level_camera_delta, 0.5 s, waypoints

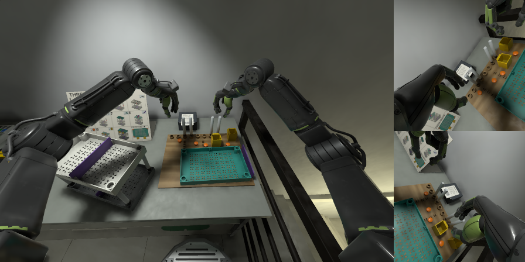R 108 333 473, 0 100 0, -57 0 82, 25, tips 15 27 124, 24 66 125, 7 67 125, -10 40 66, -22 39 59. L -112 332 475, 0 100 0, -39 0 -92, 23, tips 15 -28 125, 24 -66 126, 6 -66 125, -10 -40 66, -21 -39 60. Base. Head 0 43. Camera 594, 0 68 73, 100 0 0

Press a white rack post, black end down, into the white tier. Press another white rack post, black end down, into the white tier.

R498500500500500500500t500500500i500501500m500500500r500500500l500500500 L499500500500500500501t500501500m500500500r500500500l500500500 B509473508 E501500
